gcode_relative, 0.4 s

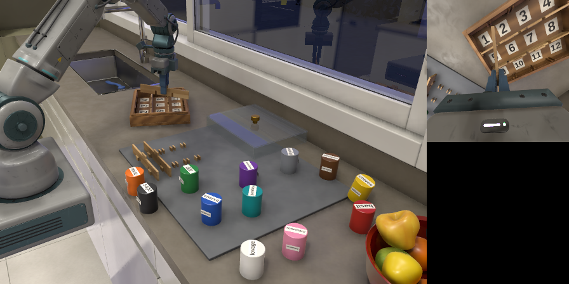R 567 285 116, -4 3 -100, 76 65 -1, 5. Base. Camera 12 -847 563, 49 74 -46, 83 -56 0

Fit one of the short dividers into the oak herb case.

G91 G1 X30.2 Y88.2 Z-5.3 A0.9 B0.6 C13.8 S0.0
